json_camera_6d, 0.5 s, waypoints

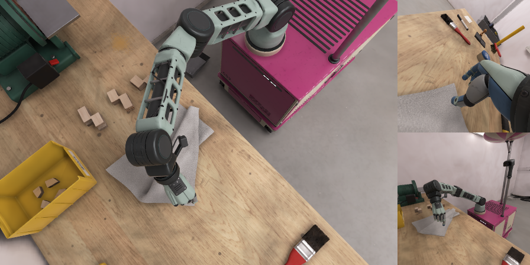R -35 166 737, 0 31 95, 60 76 -25, 30, tips 13 10 105, 13 69 105, 5 36 62, -8 34 56, -18 33 50. Camera 1731, -5 -27 -96
{"arm": {"position": [-0.035, 0.166, 0.737], "rotation": [0.798, -0.574, 0.184, 0.603, 0.758, -0.248], "gripper": 0.030, "thumb": [0.013, 0.010, 0.105], "index": [0.013, 0.069, 0.105], "middle": [0.005, 0.036, 0.062], "ring": [-0.008, 0.034, 0.056], "little": [-0.018, 0.033, 0.050]}}

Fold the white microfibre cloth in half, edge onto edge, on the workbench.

{"arm": {"position": [-0.043, 0.180, 0.742], "rotation": [0.746, -0.624, 0.232, 0.665, 0.713, -0.220], "gripper": 0.029, "thumb": [0.013, 0.010, 0.105], "index": [0.013, 0.068, 0.105], "middle": [0.005, 0.036, 0.062], "ring": [-0.008, 0.033, 0.055], "little": [-0.017, 0.033, 0.049]}}
